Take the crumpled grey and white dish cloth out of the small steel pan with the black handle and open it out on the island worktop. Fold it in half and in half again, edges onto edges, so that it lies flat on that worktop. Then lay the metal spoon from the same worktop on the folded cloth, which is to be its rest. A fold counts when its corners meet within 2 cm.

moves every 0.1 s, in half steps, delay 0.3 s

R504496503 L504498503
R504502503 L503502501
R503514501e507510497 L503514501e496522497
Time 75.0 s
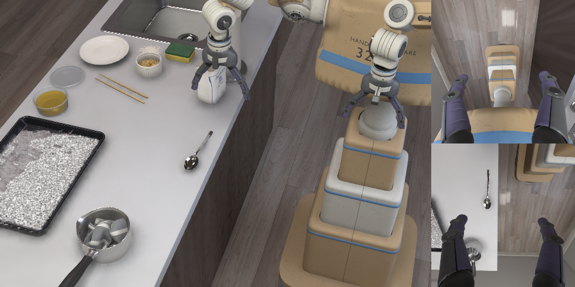C545 R497764563500600500595500468126t500426646i500574647e502685617 L596772542500600500405500532126t500575646i500426647e651690536

R503530501e512524497 L503530501e496540497
R503544501e510536497 L505546502e496554495
R505554502e503542496 L505556502e494558492
R504548503e503542496 L504550503e495554494
R504542503e503542496 L501544502e496550495
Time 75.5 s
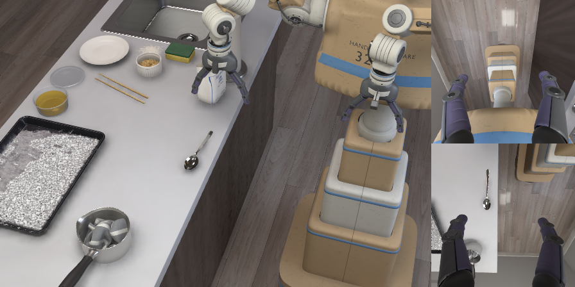C545 R497769563500600500595500468126t500426646i500574647e502687617 L596777542500600500405500532126t500575646i500426647e650694535

R503538501e503540496 L504540503e496548497
R504540503e505540496 L504542503e496548497
R504542503e505540496 L503542501e496548497
R503536501e505538496 L503536501e496546497
R503528501e507534497 L504528503e498542501
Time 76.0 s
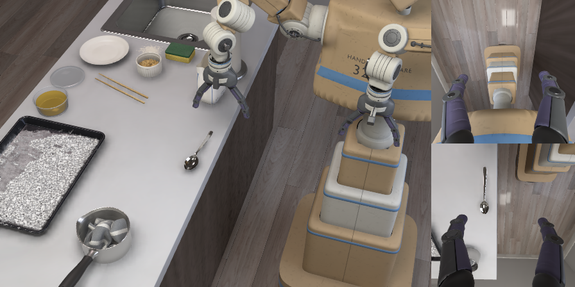C545 R497781563500600500595500468126t500426646i500574647e503698617 L596790542500600500405500532126t500575646i500426647e650708533

Re510520497 Le498526501
hold
hold
hold
hold
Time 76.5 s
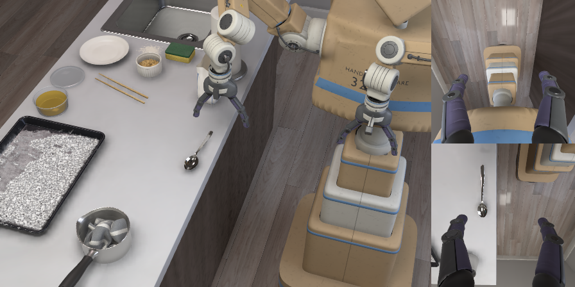C545 R497789563500600500595500468126t500426646i500574647e505706618 L596797542500600500405500532126t500575646i500426647e650718533

R502500504501494502500t500504500i500496500
R502500504501488502500t500512500i500488500e493506495
R500502504500478504500t500512500
R498506505501470506500t500510499i500490499e493508495
R496508506503464507500t500507500i500490500
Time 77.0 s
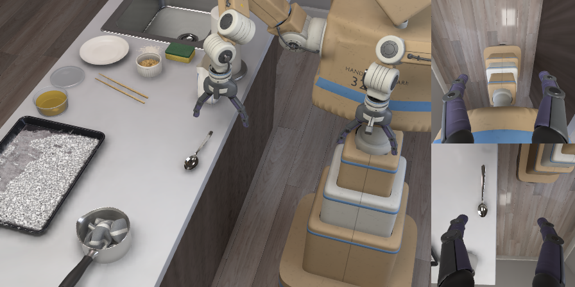C545 R497789563500600500596501472121t500431647i500568647e505706617 L596797542500600500405500532126t500575646i500426647e649718533

R496508506504462509500t500505500i500489500
R495506507503462510500t500505500i500488500e498502496
R497506508502462508500t500506500i500489500e487512500
R495508509503460507500t500507500i500488500
R495508507503460507500t500508500i500488500
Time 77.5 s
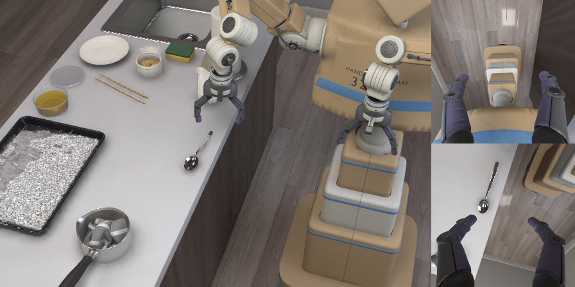C545 R495791564493600501600507503090t500444646i500551647e505707617 L596797542500600500405500532126t500575646i500426647e649718533

R496506506503462510500t500508500i500488500
R499506507502462508500t500508500i500488500
R497506508502460508500t500508500i500488500
R495508507503462507500t500508500i500488500
R495508507503462507500t500512500i500494500
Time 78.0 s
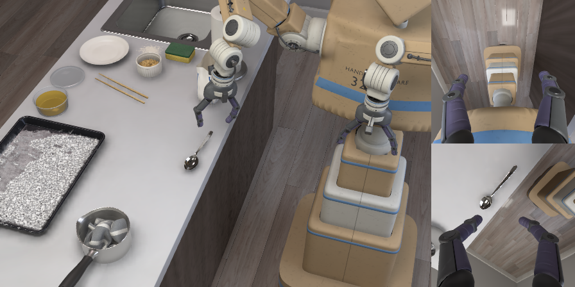C545 R493794565486599500592513537061t500456646i500534647e503708618 L596797542500600500405500532126t500575646i500426647e649718533

R495508507502462508500t500512500i500495500
R497506508502460508500t500512500
R497506508503460510500t500503499i500493498
R497506508503462510500t500512496i500479492
R495508509502462508500t500504499i500495499
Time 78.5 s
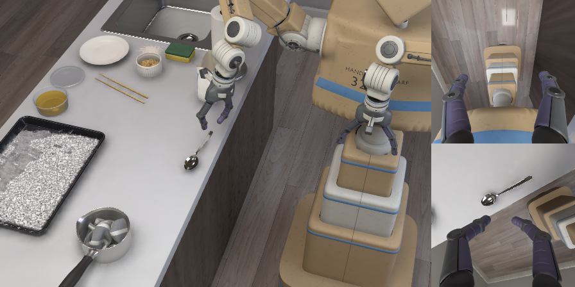C545 R491796567480598497575517564036t500471646i500523647e503708620 L596797542500600500405500532126t500575646i500426647e649718533

R495508509503462507500t500512497i500488496
R495508509503460507500t500498502i500511504
R495506507503460507500
R495508507502460508500e484518519
R495506507503462510500e484520519
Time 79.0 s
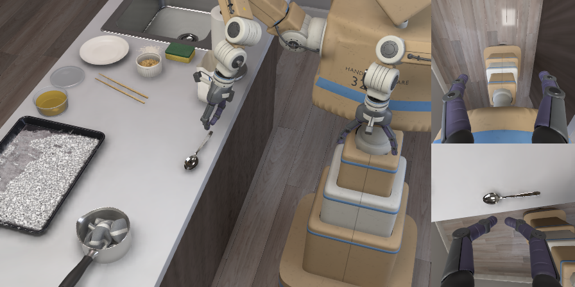C545 R489799568475597492548520586009t500483644i500509643e501709624 L596797542500600500405500532126t500575646i500426647e649718533

R495508509503462510500e486520518
R495508509503462507500i500501500
R497506508503462507500
R495506509502460508500
R495506507503460510500
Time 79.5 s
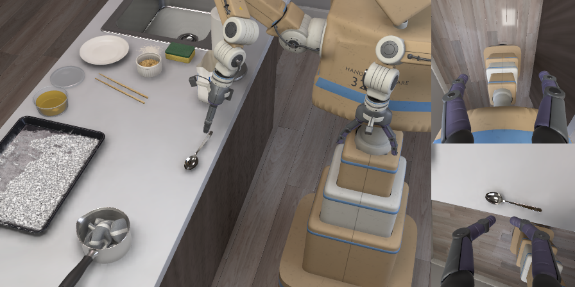C545 R487802570473595484510519598026t500478646i500520647e498714630 L596797542500600500405500532126t500575646i500426647e650718533

R495508507503462507500
R495508507503462507500e493516523
R495506509502462508500
R495506509503460510500
R495508509503462510500
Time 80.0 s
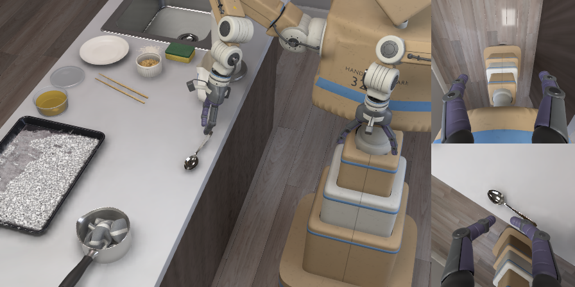C545 R485804571473594478478517596026t500478646i500521647e495719635 L596797542500600500405500532126t500575646i500426647e650718533

R495508507503462507500
R495506507503462507500
R495506507503460510500
R495506509503460510500
R495506509503462507500
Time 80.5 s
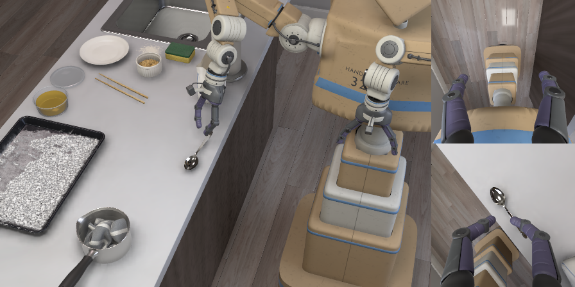C545 R483807573476592470443512582026t500478646i500521647e493726644 L596797542500600500405500532126t500575646i500426647e650718533

R493506508503462507500
R495508507502462508500
R495508507502462508500
R495504507503464507500
R496502506503474505500
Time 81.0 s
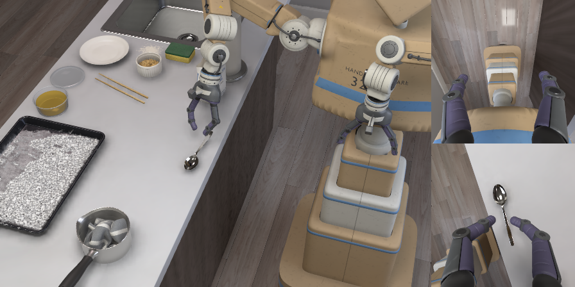C545 R481809574480592465420506560026t500478646i500521647e493731650 L596797542500600500405500532126t500575646i500426647e650718533

R500500504502482504500
hold
hold
R501498502
hold
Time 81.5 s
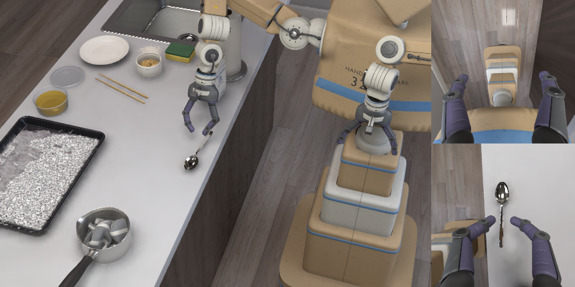C545 R479811575485592463408501539026t500478646i500521647e494733654 L596797542500600500405500532126t500575646i500426647e650718533

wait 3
R505494502
R505492502
R505494502
hold
hold
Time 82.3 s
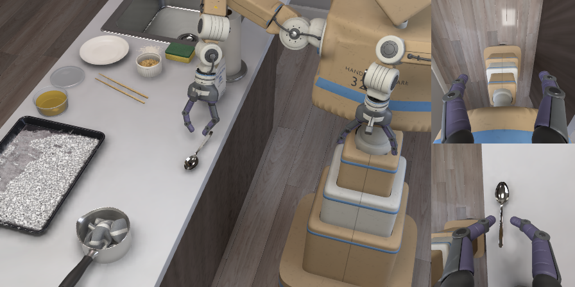C545 R480811575485592463408501539026t500478646i500521647e494732654 L596797542500600500405500532126t500575646i500426647e650718533

R501504497
R501514493
R500530487
R499542480
R499548479
R498546481
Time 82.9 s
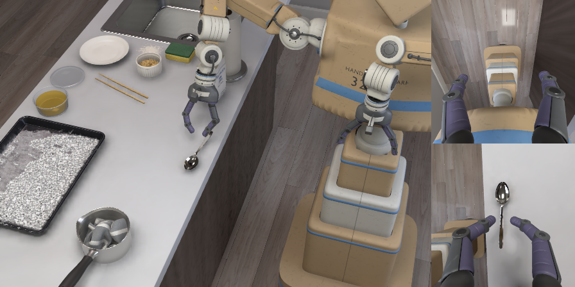C545 R479813574485592463408501539026t500478646i500521647e493733653 L596797542500600500405500532126t500575646i500426647e650718533

R499538485499498503500
R500528491
R502520495
R501512497
hold
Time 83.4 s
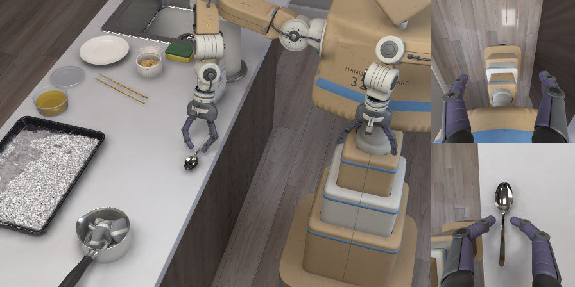C545 R478825569485591462407500538026t500478646i500521647e487744646 L596797542500600500405500532126t500575646i500426647e650718533

R503498501
hold
hold
Rt500505500i500495500
hold
Rt500505500i500495500
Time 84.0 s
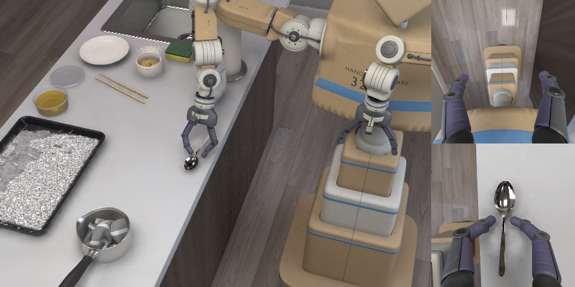C545 R478828568484591462407500538026t500478646i500521647e486746646 L596797542500600500405500532126t500575646i500426647e650718533

Rt500505500i500495500
Rt500505500i500495500
Rt500505500i500495500
Rt500505500i500495500
Rt500505500i500495500
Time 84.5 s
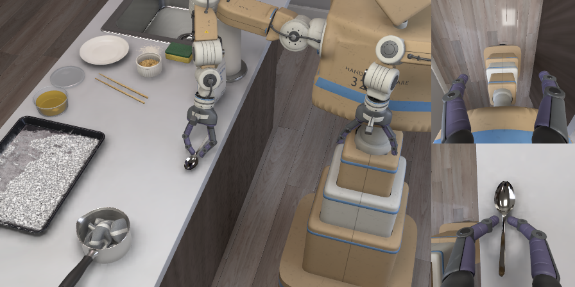C545 R478828568484591462407500538013t500485646i500514647e486745646 L596797542500600500405500532126t500575646i500426647e650718533

Rt500505500i500495500
Rt500502499i500495498
Rt500506496i500489494
Rt500510494i500483491
Ri500485493
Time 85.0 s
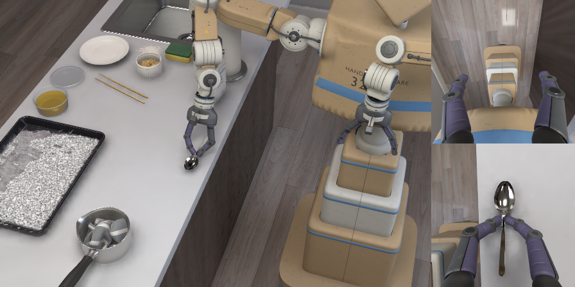C545 R478828568484591462407500538003t500491647i500510648e486745646 L596797542500600500405500532126t500575646i500426647e650718533

hold
Rt500507497
Rt500500502i500501502
Rt500495503i500505503
Rt500501500i500497499
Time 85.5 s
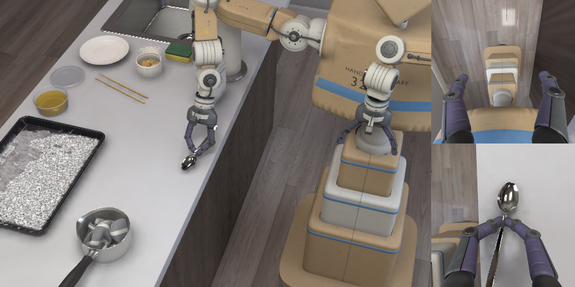C545 R478828568484591462407500538000t500494644i500504644e486746646 L596797542500600500405500532126t500575646i500426647e650718533

R503492501t500504498i500493497
R503484501
R499470503
R494458505
R488446508
